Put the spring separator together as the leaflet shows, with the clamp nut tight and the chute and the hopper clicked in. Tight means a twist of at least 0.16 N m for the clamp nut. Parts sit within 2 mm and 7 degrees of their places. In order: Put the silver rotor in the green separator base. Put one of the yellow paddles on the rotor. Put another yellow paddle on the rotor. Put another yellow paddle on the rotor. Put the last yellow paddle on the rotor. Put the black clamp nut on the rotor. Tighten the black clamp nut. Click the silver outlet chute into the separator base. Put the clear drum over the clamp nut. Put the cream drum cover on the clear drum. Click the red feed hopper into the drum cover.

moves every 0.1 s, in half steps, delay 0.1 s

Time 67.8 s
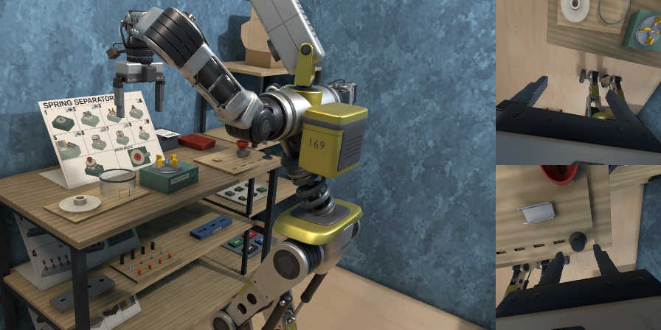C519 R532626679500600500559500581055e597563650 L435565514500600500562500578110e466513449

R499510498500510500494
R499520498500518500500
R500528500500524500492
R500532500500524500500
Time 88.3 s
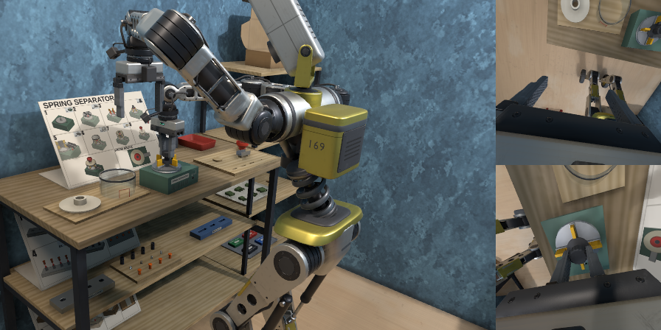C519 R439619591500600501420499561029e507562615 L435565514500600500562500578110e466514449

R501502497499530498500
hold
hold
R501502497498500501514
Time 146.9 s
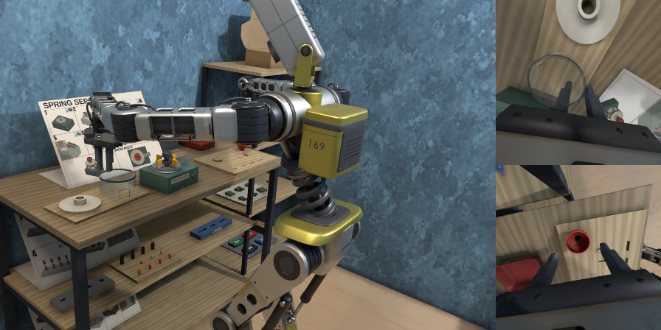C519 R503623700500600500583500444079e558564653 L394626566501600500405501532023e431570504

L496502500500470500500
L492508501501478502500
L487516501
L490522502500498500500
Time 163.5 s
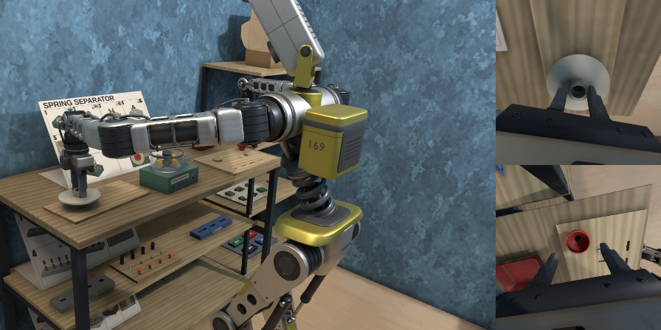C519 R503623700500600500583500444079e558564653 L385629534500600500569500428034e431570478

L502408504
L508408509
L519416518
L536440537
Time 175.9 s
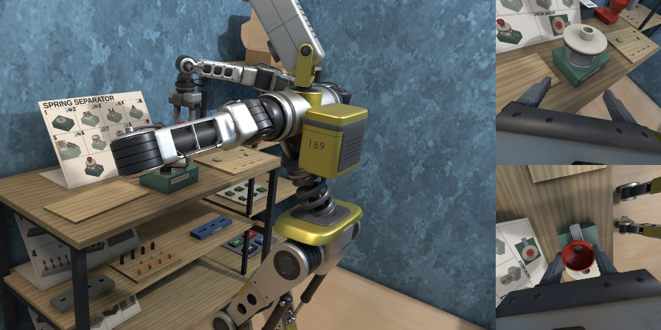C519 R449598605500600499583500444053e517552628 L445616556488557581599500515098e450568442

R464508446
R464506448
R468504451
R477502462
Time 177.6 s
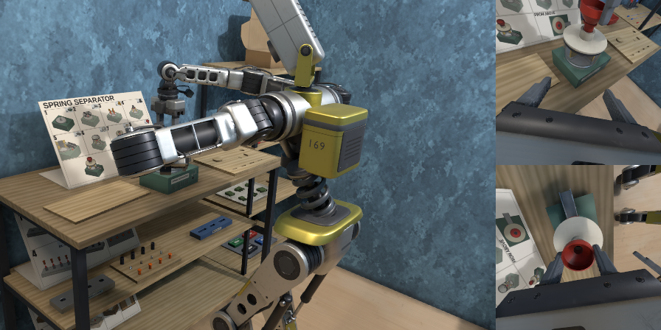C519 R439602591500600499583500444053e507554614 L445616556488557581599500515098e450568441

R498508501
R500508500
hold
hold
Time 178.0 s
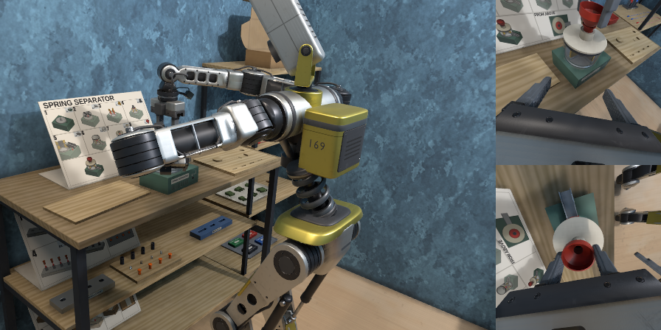C519 R439603591500600500583500444053e507554614 L445616556488557581599500515098e450568441

hold
R500506500
R500510500
R500510500
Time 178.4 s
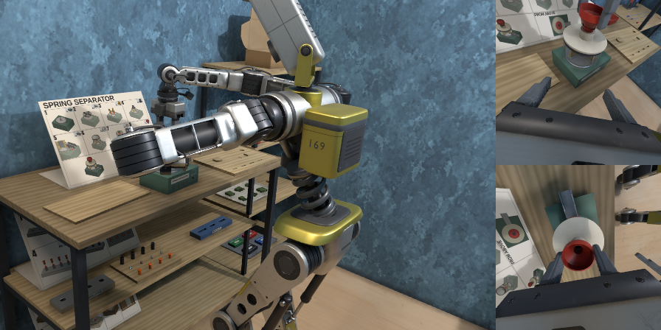C519 R439604591500600500583500444053e507554615 L445616556488557581599500515098e450568441

R500510500
R500514500
R502516499
R502516499
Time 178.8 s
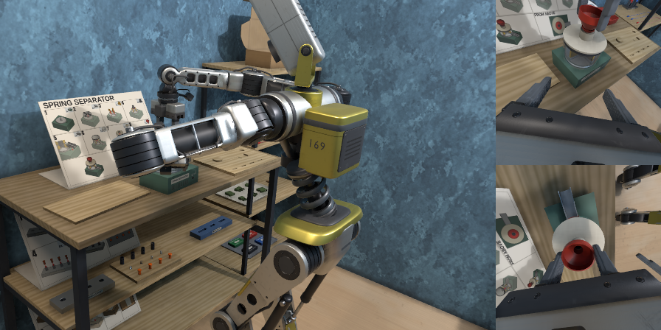C519 R439605591500600500583500444053e507555615 L445616556488557581599500515098e450568441

R500516500
R500514500
R502516499
R500518500
R500520500
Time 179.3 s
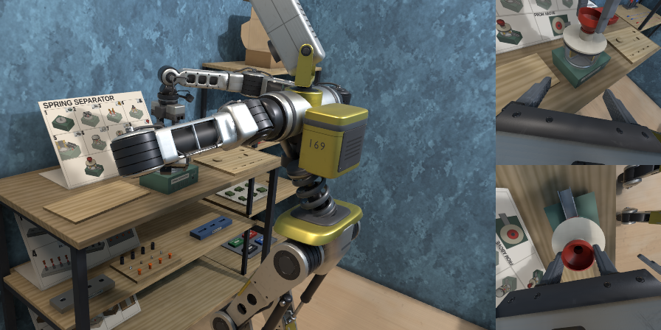C519 R439606591499600500582500443053e507555615 L445616556488557581599500515098e450568441

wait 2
R500516500
R500510500
R502506499
R502502499 L498500501
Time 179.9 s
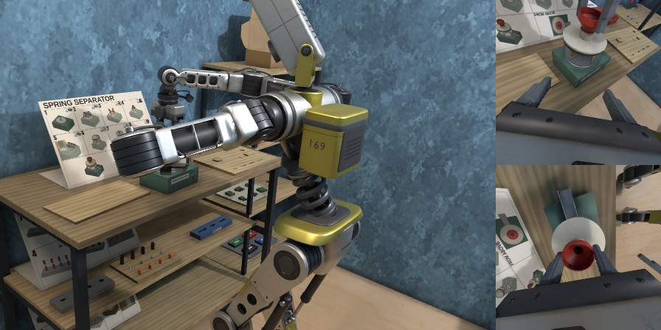C519 R439606591499600500582500443053e507555615 L445616556488557581599500515098e450568441

R500500500
R500496500
hold
hold
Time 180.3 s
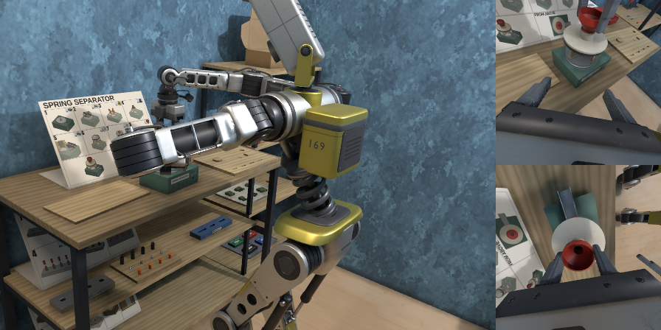C519 R439605591500600500583500444053e507555615 L445616556488557581599500515098e450568441

hold
R500500500
R500502500
R500504500
R500504500
hold
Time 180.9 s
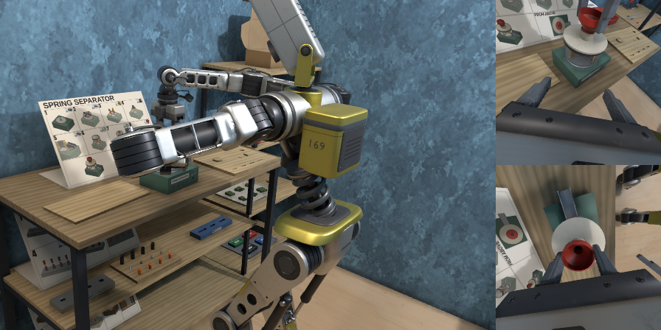C519 R439606591500600500583500444053e507555615 L445616556488557581599500515098e450568441

hold
R501502502500500500526
hold
hold
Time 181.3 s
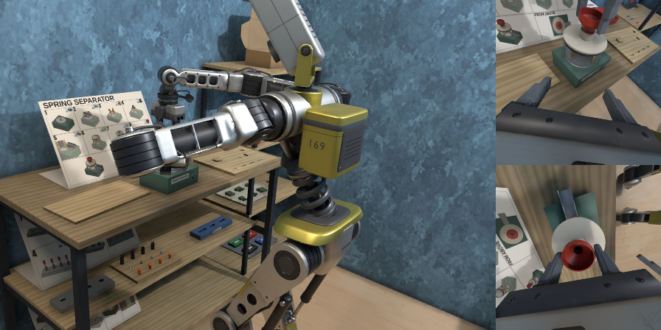C519 R439606591499600500583500444074e507555615 L445616556488557581599500515098e450568441

hold
R499492498
R500478500
R505458502
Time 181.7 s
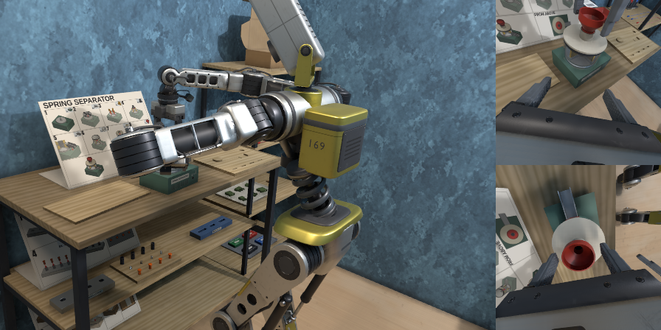C519 R439604591500600500583500444079e507554615 L445616556488557581599500515098e450568442

R513434510
R528436520500494500506
R549462529500484500500
R567484539502478499510
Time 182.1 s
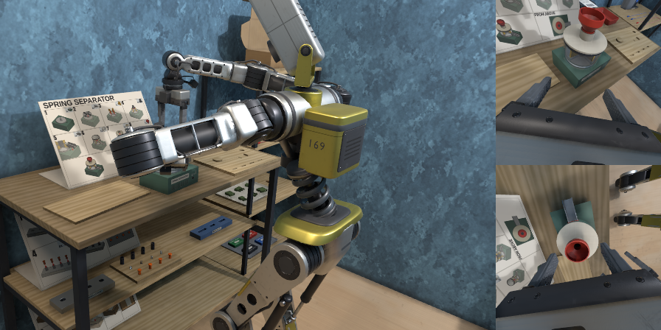C519 R444593594499600500584500446085e510549618 L445616556488557581599500515098e450568442

R577490547499476498500
R582492549499474498506
R587494550499476498500
R587494550499476498506
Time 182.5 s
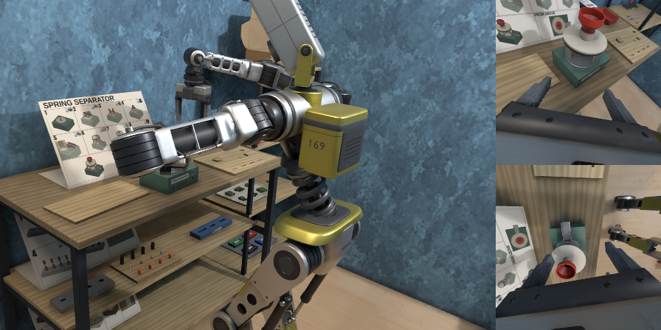C519 R463590605499600500594501465097e526549637 L445616556488557581599500515098e450568441

R587492550499476498500
R584492549499476498505
R580494548500476500500e582494539
R566496541499480498500e573482527
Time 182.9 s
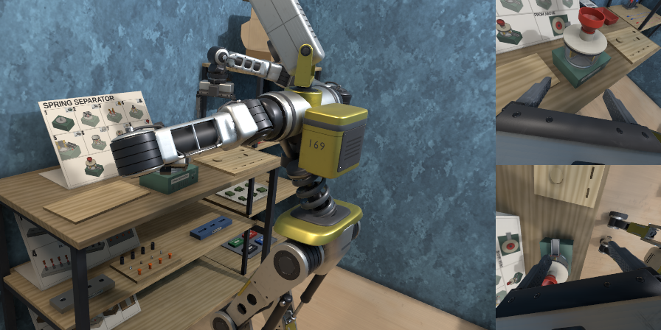C519 R481589616499600500598501482108e544549648 L445616556488557581599500515098e450568441

R547496528501486497500
R526496515
R509500507500498500500
R501500502
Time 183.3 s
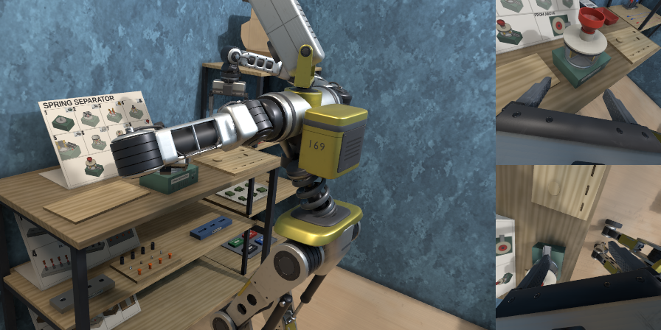C519 R488588620500600500599500489108e552548650 L445616556488557581599500515098e450568441

R500500500
hold
hold
hold
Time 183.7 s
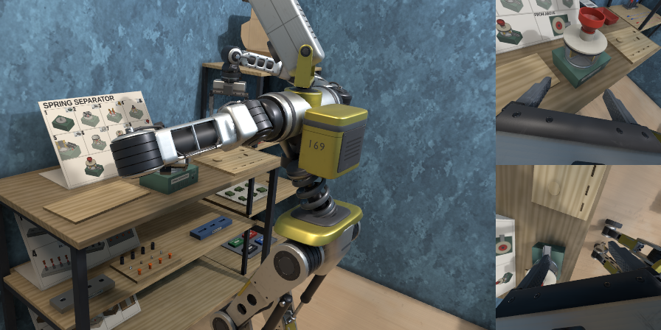C519 R488588620500600500599500489108e552548650 L445616556488557581599500515098e450568441

hold
hold
hold
hold
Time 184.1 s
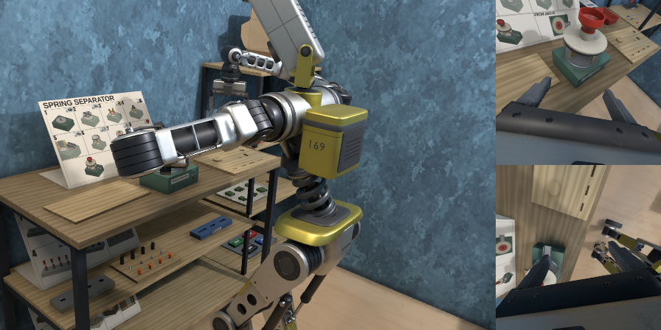C519 R488588620500600500599500489108e552548650 L445616556488557581599500515098e450568441

done
